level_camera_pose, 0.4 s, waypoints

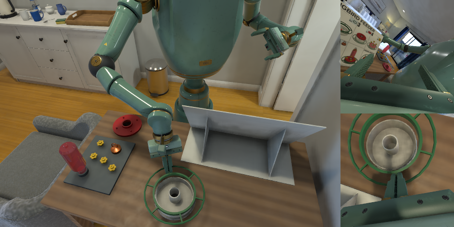R -43 658 399, 8 92 -39, -97 -2 -23, 3. L 363 409 825, -86 -8 -51, -38 -57 73, 110. Base. Camera 715, -4 69 72, 100 6 0
R489665350508592461403498477003 L591602456414492449462443573110 B500500500

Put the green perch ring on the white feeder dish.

R489672350508591460403498477000
